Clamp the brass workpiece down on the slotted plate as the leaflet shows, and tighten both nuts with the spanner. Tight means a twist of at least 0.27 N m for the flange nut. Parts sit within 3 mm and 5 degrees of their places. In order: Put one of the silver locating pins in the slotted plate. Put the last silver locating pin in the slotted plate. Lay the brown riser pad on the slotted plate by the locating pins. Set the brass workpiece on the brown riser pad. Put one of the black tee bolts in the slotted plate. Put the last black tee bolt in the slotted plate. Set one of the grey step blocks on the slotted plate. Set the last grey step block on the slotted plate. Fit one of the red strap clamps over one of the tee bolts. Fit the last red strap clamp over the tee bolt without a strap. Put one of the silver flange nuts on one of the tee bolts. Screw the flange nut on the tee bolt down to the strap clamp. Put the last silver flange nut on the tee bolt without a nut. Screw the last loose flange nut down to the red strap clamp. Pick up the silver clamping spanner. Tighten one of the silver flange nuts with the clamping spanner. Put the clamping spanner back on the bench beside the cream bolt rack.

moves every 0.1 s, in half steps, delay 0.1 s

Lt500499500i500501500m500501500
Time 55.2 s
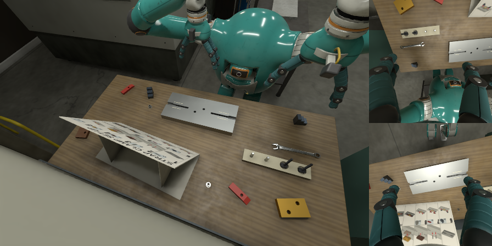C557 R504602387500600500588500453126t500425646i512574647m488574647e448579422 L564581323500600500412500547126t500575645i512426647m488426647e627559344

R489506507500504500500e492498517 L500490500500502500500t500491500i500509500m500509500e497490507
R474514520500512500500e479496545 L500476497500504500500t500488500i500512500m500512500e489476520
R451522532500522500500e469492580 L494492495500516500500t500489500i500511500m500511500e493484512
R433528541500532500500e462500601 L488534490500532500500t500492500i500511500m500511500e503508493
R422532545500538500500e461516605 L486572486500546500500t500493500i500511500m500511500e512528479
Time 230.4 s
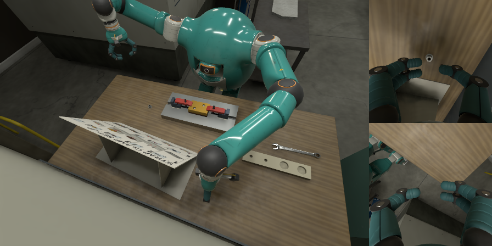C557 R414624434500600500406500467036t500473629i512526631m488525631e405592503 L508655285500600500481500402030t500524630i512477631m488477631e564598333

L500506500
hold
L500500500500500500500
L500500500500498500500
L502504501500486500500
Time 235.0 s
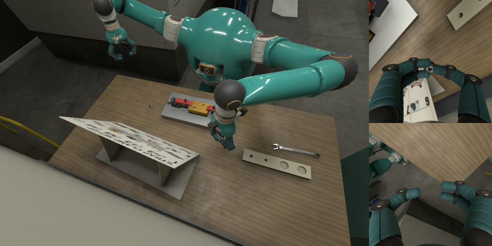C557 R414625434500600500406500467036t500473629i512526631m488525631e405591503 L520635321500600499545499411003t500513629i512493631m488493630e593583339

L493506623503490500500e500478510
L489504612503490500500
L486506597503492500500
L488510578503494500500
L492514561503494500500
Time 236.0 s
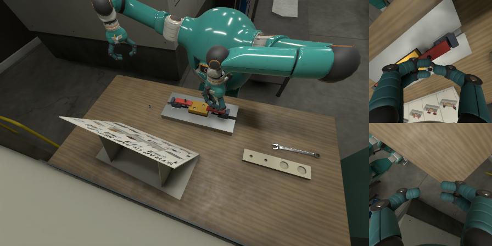C557 R414625434500600500406500467036t500473629i512526631m488525631e405591503 L518641361500600500556500417003t500513629i512493631m488493630e590578340

hold
L500500500502500501500
L502504504503500503500i500503498
L502508507503500505500
L502510507503500505500
L503510505503500505500
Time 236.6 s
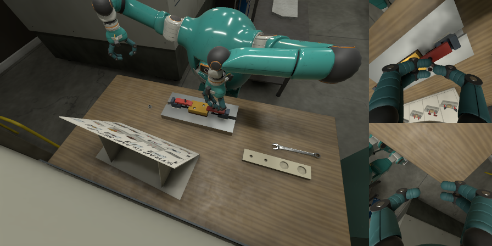C557 R414625434500600500406500467036t500473629i512526631m488525631e405591503 L518642362498600502556502417003t500513629i512494631m488493631e591579340

L500510503505500507500
L499510502
L497512500503500503500
L497512500
L498512499500500500500t500498500
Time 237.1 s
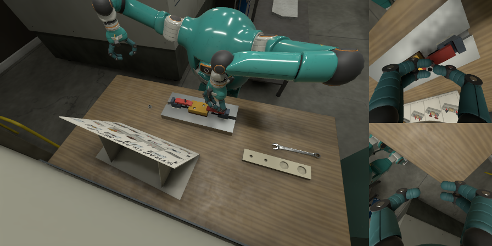C557 R414624434500600500406500467036t500473629i512526631m488525631e405591503 L518644363494600505555508417003t500513629i512494630m488493630e594581340

L498510499m500503499
hold
L500500500
hold
L498500499
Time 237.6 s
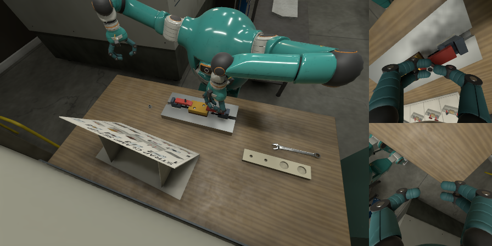C557 R414625434500600500406500467036t500473629i512526631m488525631e405591503 L518646363494600505555508417003t500513629i512494630m488494631e594581340

Lt500497499
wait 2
L497500500500546500500t500496498i500504497m500504497
L497500500498592499500
L498500499498610499500t500494497i500505498m500504498
L498500499497612500500e483512492
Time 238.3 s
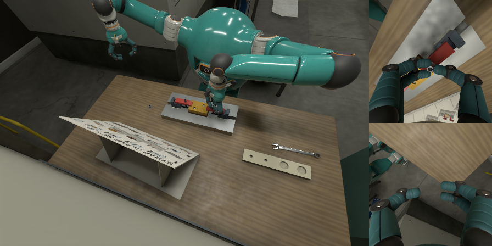C557 R414624434500600500406500467036t500473629i512526631m488525631e405591503 L518646363496600506526507404003t500513629i512493630m488494630e592583338

L498500499497612500500
L497500500497612500500
L497500500497612500500e482510493
L499500502497610500500
L499500502499610502500
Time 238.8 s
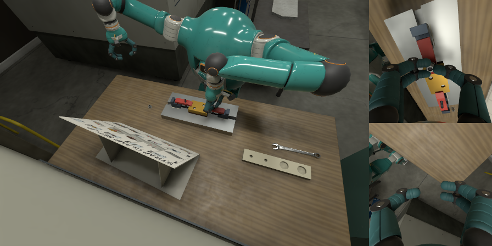C557 R414625434500600500406500467036t500473629i512526631m488525631e405591503 L518646363502600505430505428003t500513629i512493631m488494631e588586336

L500500500499612502500e488512496
L500500500499612502500
L499500502499612502500
L499500502499610502500e495510496
L500500500499610502500
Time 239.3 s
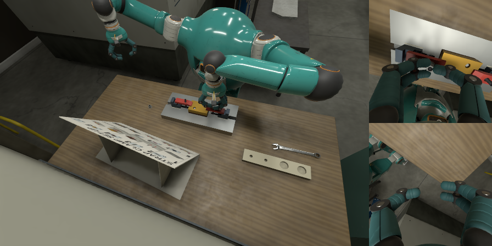C557 R414624434500600500406500467036t500473629i512526631m488525631e405591503 L518646363504600500403504523003t500513629i512493631m488494631e585590335

L500500500502612501500
L500502500502612501500t500495498i500506496e500516497
L499502502502610501500
L499500502502610501500
L498500499502612501500e503516497
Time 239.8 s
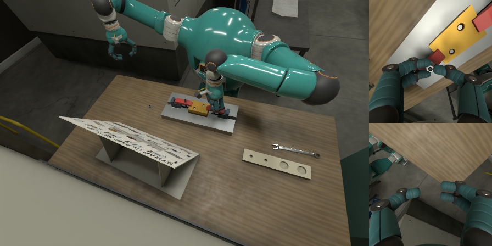C557 R414625434500600500406500467036t500473629i512526631m488525631e405591503 L518646363501600497469503595003t500513630i512493631m488494631e585594334

L498500499502612501500
L500500500500610500500
L499500502501610498500e498516496
L499500502501612498500
L500500500501612498500
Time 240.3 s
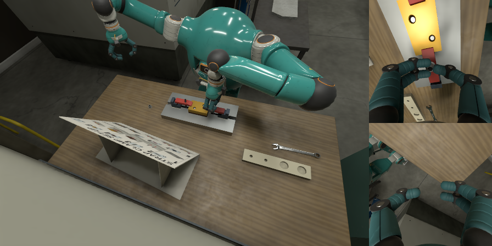C557 R414625434500600500406500467036t500473629i512526631m488525631e405591503 L518646363499600498566502575002t500513630i512493631m488494631e586599333

L500500500501612498500e497512497
L500500500501604498500
L500500500501564498500
L500500500500524497500
hold
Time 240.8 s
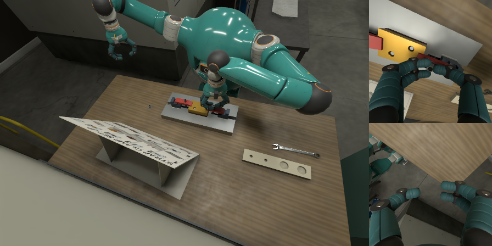C557 R414624434500600500406500467036t500473629i512526631m488525631e405591503 L518646363499600500600501496002t500513630i512493631m488494631e585603332

L500500500500500500500
Lt500496498i500505497m500503499
Lt500499499i500502499m500501499
Lt500501500i500499500m500499500
Lt500502500i500498500m500498500
Lt500503500i500496500m500496500
Lt500504500i500495500m500495500
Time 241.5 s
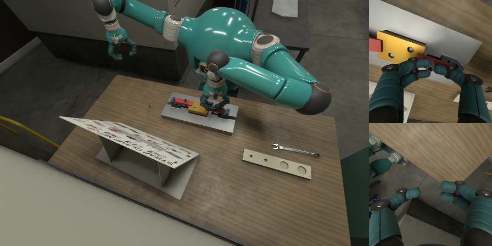C557 R414624434500600500406500467036t500473629i512526631m488525631e405591503 L518646363500600500600500494005t500514630i512492631m488493631e585603332

Lt500506500i500491500m500490500
Lt500504500i500493500m500493500
Lt500500499i500496500
hold
L500500500500492500500t500498500
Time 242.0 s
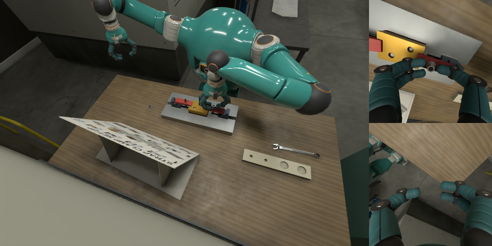C557 R414624434500600500406500467036t500473629i512526631m488525631e405591503 L518646363500600500600500494019t500520630i512483631m488484631e585603332

L500502500500452500500
L500502500500408500500
L499502502500386500500e503482503
L499500502500382500500
L498498499500382500500
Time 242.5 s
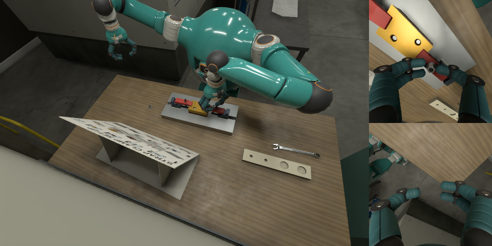C557 R414624434500600500406500467036t500473629i512526631m488525631e405591503 L518646363500600500588500548018t500518630i512483631m488483631e585601332

L498500499500382500500e506478505
L500500500500384500500
L500500500499384502500
L500500500499382502500
L500500500502382501500e508480506
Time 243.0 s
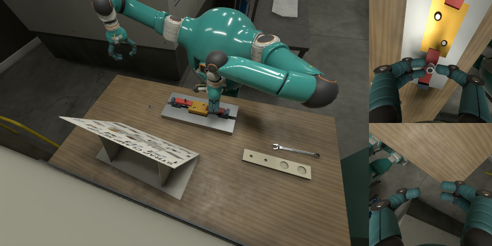C557 R414624434500600500406500467036t500473629i512526631m488525631e405591503 L518646363500600499498501600018t500518630i512483631m488483631e586596333

L500500500502382501500
L500498500500382500500
L500500500500384500500
L498500499500384500500e505478507
L500502500500382500500
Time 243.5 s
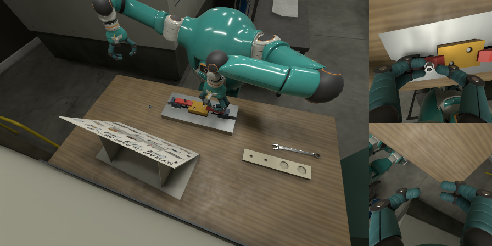C557 R414625434500600500406500467036t500473629i512526631m488525631e405591503 L518646363500600500410500544018t500518630i512483631m488483631e587592334

L500500500500382500500
L500500500500382500500
L500500497500382500500e506484505
L501500498500382500500
L500500500500382500500
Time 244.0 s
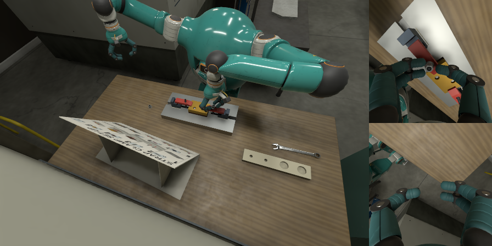C557 R414625434500600500406500467036t500473629i512526631m488525631e405591503 L518646363500600500420500441018t500518630i512483631m488483631e588587336

L500500500500384500500e505482507
L500500500500384500500
L502498501499384502500
L502500501500390500500t500496500i500505500m500505500
L500500500502430501500t500495500i500506500e503488505
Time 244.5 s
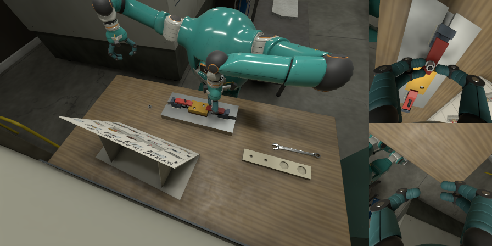C557 R414625434500600500406500467036t500473629i512526631m488525631e405591503 L518646363500600499515499401018t500518630i512483631m488483631e589583338

Lm500506500
L500500500500496500500t500501499i500506499m500506499
L500502500500508500500t500502499i500501499m500506499
L500502500500546500500m500505500
L500500500500588500500t500499499i500501499m500499500
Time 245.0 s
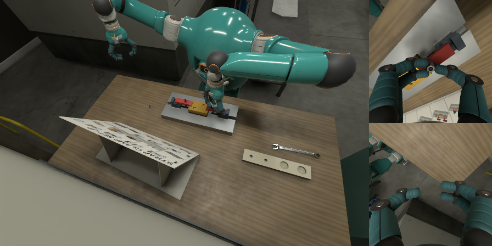C557 R414625434500600500406500467036t500473629i512526631m488525631e405591503 L518646363500600500543500410009t500516630i512489631m488492630e589581338

L500500500498608499500t500496499i500503499m500500499
L500500500498612499500t500495498i500505498m500501498e497512495
L500500500500612500500t500494497i500506497m500503498
L498500499500612500500t500496498i500506497
L498498499500612500500t500496498i500507496e498510496
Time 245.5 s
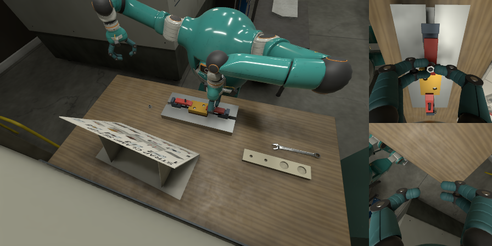C557 R414625434500600500406500467036t500473629i512526631m488525631e405591503 L518646363500600500453500412006t500514629i512488631m488493629e588585337

L498498499500612500500
L497498500500612500500i500508496
L496498502499612502500
L496498502499612502500e495510496
L496498502500612500500
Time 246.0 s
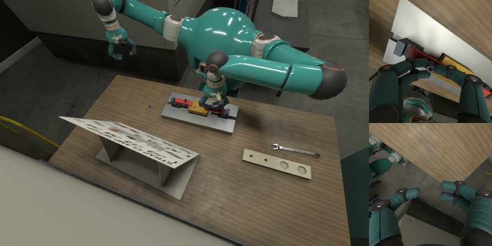C557 R414624434500600500406500467036t500473629i512526631m488525631e405591503 L518646363500600500400500496006t500514629i512488632m488494629e588590335

L497500500500612500500
L497500500500612500500m500502499e499514494
L497500500500612500500
L497500500500612500500m500502500
L497500500500612500500
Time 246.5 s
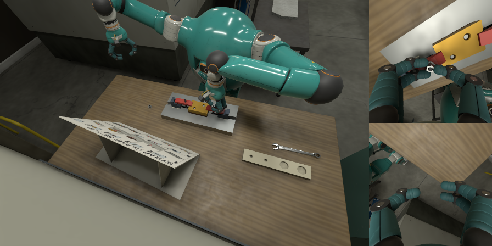C557 R414624434500600500406500467036t500473629i512526631m488525631e405591503 L518646363500600500446500584006t500513629i512488632m488494629e587593334

L497500500500612500500e498512496
L497500500500614500500
L497498500500614500500
L499498502500612500500e497518495
L500500500500612500500
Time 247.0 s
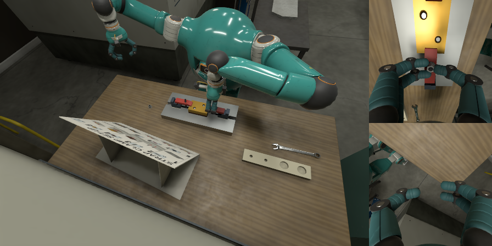C557 R414624434500600500406500467036t500473629i512526631m488525631e405591503 L518646363500600500546500589005t500514629i512489632m488495630e586598333

L500500500500612500500e497514497
L500500500500612500500
L500500500500612500500i500508495m500499500
L500500500500604497500e493512497
L500498500500566497500
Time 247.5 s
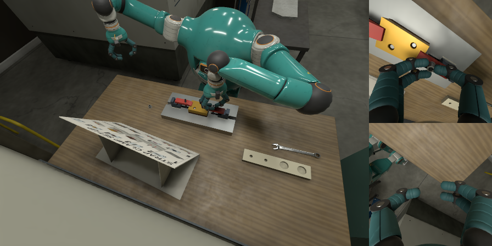C557 R414625434500600500406500467036t500473629i512526631m488525631e405591503 L518646363499600500600501506005t500514629i512489631m488495630e585603332

L500498500500524500500
Lt500496499i500505498m500501500
L500500500500500500500t500496498i500502500m500503499
Lt500497499m500502500
Lt500499499i500501499m500501499
Lt500501500i500499500m500499500
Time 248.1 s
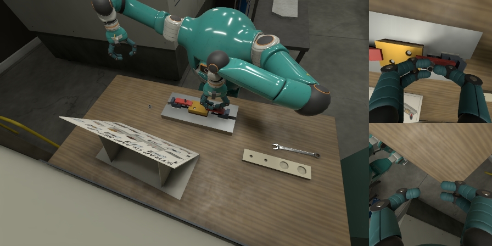C557 R414624434500600500406500467036t500473629i512526631m488525631e405591503 L518646363500600500597500477004t500514629i512492630m488494630e585603332

Lt500503500i500498500m500497500
Lt500504500i500496500m500496500
Lt500505500i500495500m500495500
Li500494500m500492500
Lt500501500i500495500
Lt500499500
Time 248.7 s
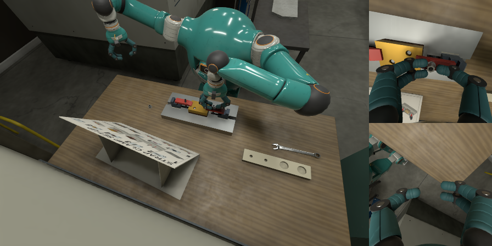C557 R414624434500600500406500467036t500473629i512526631m488525631e405591503 L518646363500600500597500477016t500519629i512486630m488487630e585603332

hold
L500500500500492500500
L500500500500452500500
L499500502500408500500
L499500502500388500500e506482502
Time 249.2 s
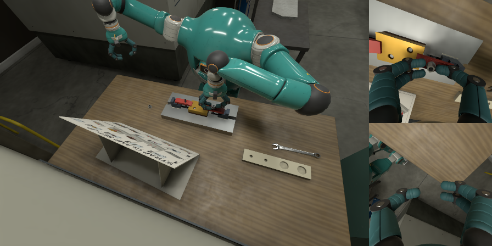C557 R414624434500600500406500467036t500473629i512526631m488525631e405591503 L518646363500600500600500501017t500518629i512484630m488484630e585603332

L500500500500384500500
L500500500500382500500
L499502502502382501500e506482505
L497502500500382500500
L500500500500382500500
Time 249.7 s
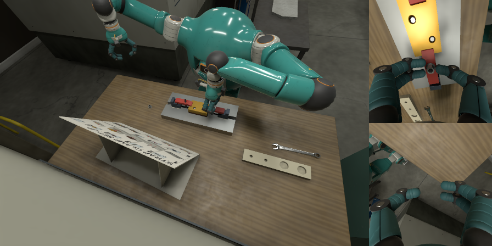C557 R414625434500600500406500467036t500473629i512526631m488525631e405591503 L518646363500600500546500589017t500518629i512484630m488484630e586599333

L500498500500382500500e506480505
L501498498500384500500
L498498499499384502500
L498500499500382500500e503482505
L500500500500382500500
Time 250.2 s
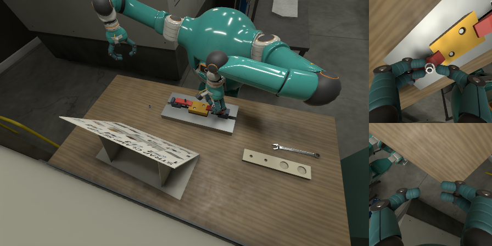C557 R414625434500600500406500467036t500473629i512526631m488525631e405591503 L518646363500600499443500582017t500518629i512484630m488484630e587594334

L500500500500382500500
L500500500500382500500e505486504
L498500499500382500500
L500500497500382500500e505480507
L501500498499384502500
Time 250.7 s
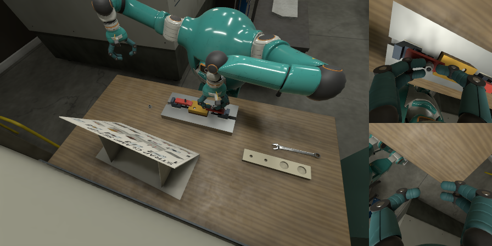C557 R414624434500600500406500467036t500473629i512526631m488525631e405591503 L518646363500600500401500487017t500518629i512484630m488484630e587590335

L500500500499384502500
L500500500502382501500e502486507
L500500500502382501500
L500500500500382500500
L499500502500382500500e499480507
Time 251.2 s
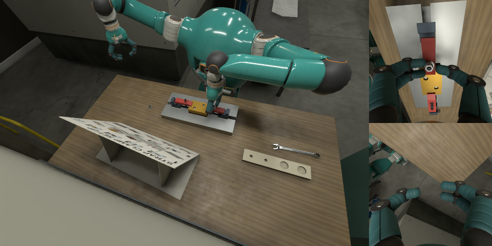C557 R414625434500600500406500467036t500473629i512526631m488525631e405591503 L518646362500600500466500406017t500518629i512484630m488484630e588585337

L499502502500392500500t500495500i500503500m500504500
L500500500500432500500t500494500i500504500
Lm500505500
L500500500502496501500t500501500i500504501m500505501
L500500500500508500500i500499500m500505500
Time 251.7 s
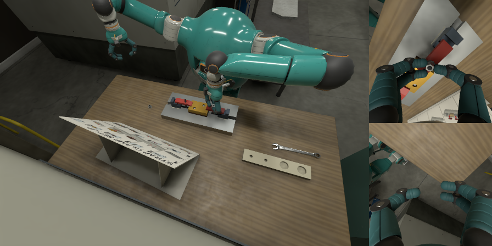C557 R414625434500600500406500467036t500473629i512526631m488525631e405591503 L518646362500600500528500404010t500514630i512487630m488488630e588582338

L500500500500548500500i500499500m500505500
L500500500500592500500m500505500
L500502500500614500500t500498499i500502499m500500499e498512496
L500502500498618499500t500496498i500504499m500501499
L500500503498618499500t500494500i500505500m500502500
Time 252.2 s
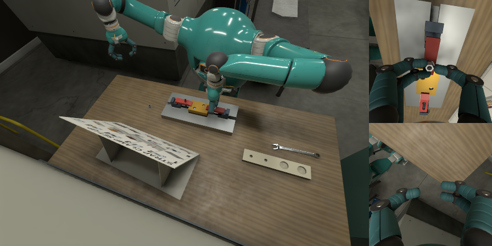C557 R414625434500600500406500467036t500473629i512526631m488525631e405591503 L518647363500600500462500407008t500515629i512487630m488493630e588585337

L502498501500616500500i500499501
L500500500500616500500t500499500i500501499m500500499e499514494
L498502499500618500500t500499498i500504498m500501499
L500500500500618500500t500497497i500506497m500502498
L500500500500618500500e498512496
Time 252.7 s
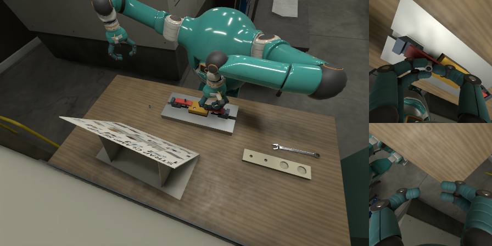C557 R414624434500600500406500467036t500473629i512526631m488525631e405591503 L518646363500600500400500491004t500512629i512487630m488495629e587589335

L498500499500618500500t500496498i500506498m500502500
L498500499500618500500t500496498i500506497
L498500499500618500500e499516494
L500502500499618502500t500496498i500506497
L497500500499618502500
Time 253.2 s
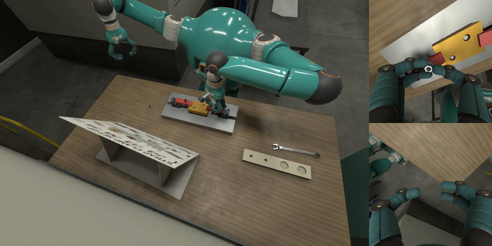C557 R414625434500600500406500467036t500473629i512526631m488525631e405591503 L518647363500600500446500584002t500511629i512488630m488497629e587593334

L497500497500618500500i500506497e493514497
L497500497500618500500
L496500499500618500500
L496500499500616500500e490516497
L496500499500616500500
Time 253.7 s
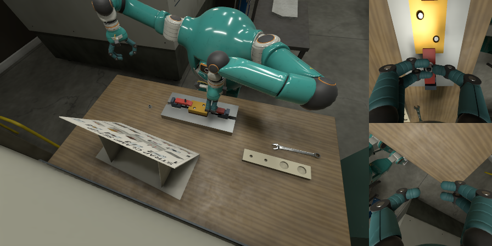C557 R414624434500600500406500467036t500473629i512526631m488525631e405591503 L519647363500600500550500587001t500512629i512490630m488497629e586598333

L496500499500618500500
L496500499500618500500e490516497
L493500499500618500500
L494500501500610500500
L494500501500570500500
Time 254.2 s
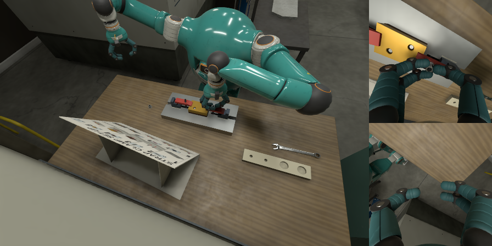C557 R414624434500600500406500467036t500473629i512526631m488525631e405591503 L519647363500600500600500497001t500512629i512491630m488498629e585603332

L494500501t500494497m500499501
L494500501500504500500
hold
hold
L498500499500500500500
hold
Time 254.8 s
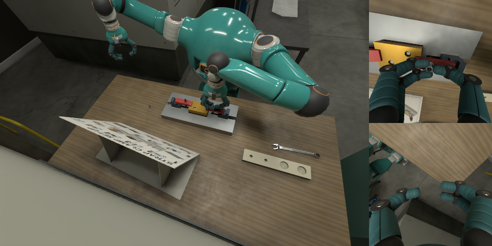C557 R414624434500600500406500467036t500473629i512526631m488525631e405591503 L519647363500600500597500476001t500512629i512491630m488497630e584605331

L497500500
hold
L500500500500500500500
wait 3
Li500504498
Lt500498499i500502499
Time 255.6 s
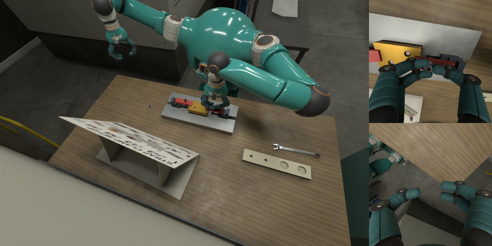C557 R414624434500600500406500467036t500473629i512526631m488525631e405591503 L519647363500600501597500475001t500512629i512490630m488497630e585605331

Lt500501500i500500501
Lt500502500i500498500m500498500
Lt500503500i500497500m500497500
Lt500504500i500495500m500495500
Lt500506500i500492501m500487501
Lt500503500i500491501m500485501
Li500491501m500484501
Li500499501m500494501
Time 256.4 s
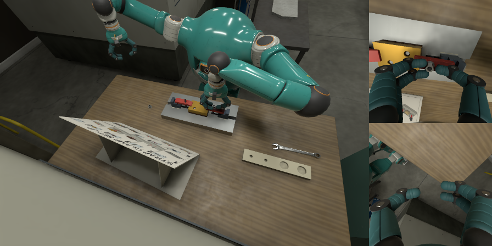C557 R414624434500600500406500467036t500473629i512526631m488525631e405591503 L519647363500600501597500475016t500518629i512484630m488487630e585605331

Li500502500m500500501
L500500500500468500500i500503500m500503500e506474505
L496500502498420499500m500503500
L496498502499392502500e502472504
L499500502499384502500
